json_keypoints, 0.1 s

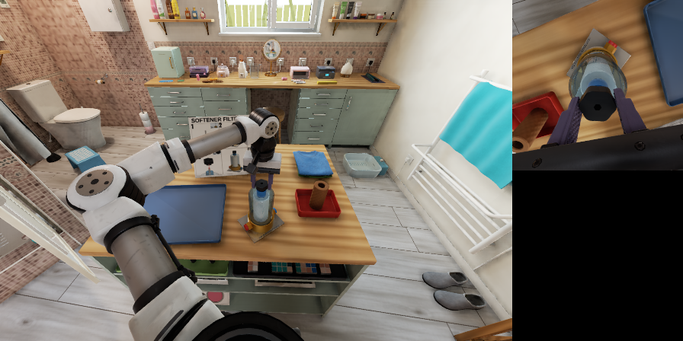R 706 -73 214, 0 0 -100, 24 97 0, 43. Base. Head -6 40. Camera 255 -9 659, 76 -8 -64, -10 -100 0
{"arm": {"points": [705.8, -73.1, 333.6, 698.2, -103.3, 213.6, 713.4, -42.5, 213.7]}, "base": [0.0, 0.0, 0.000], "head": [-0.100, 0.698]}

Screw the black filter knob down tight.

{"arm": {"points": [705.7, -73.1, 333.6, 687.8, -92.2, 213.6, 723.7, -53.7, 213.7]}, "base": [0.0, -0.1, 0.000], "head": [-0.102, 0.699]}
